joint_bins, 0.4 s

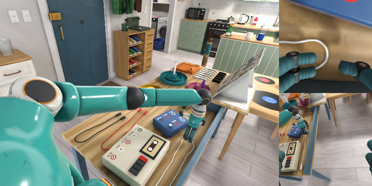R joints 69 76 -18 124 98 -70 124, 432 -138 433, 51 62 -59, 64 -74 -22, 126, tips 0 -75 146, 12 74 147, -12 74 147. L joints 63 42 -36 50 60 -91 -131, 586 354 26, 0 0 -100, 80 60 0, 31, tips 0 27 129, 12 -20 131, -12 -21 131. Torso joints 482. Base. Camera 180 -108 607, 24 82 -52, 97 -25 4

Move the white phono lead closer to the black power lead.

128 128 128 128 128 128 128 255 128 128 128 128 128 128 128 128 128 127 127 128 126 128 131 126 49 128 127 128 128 129 128 128 129 128 128 128 128 128
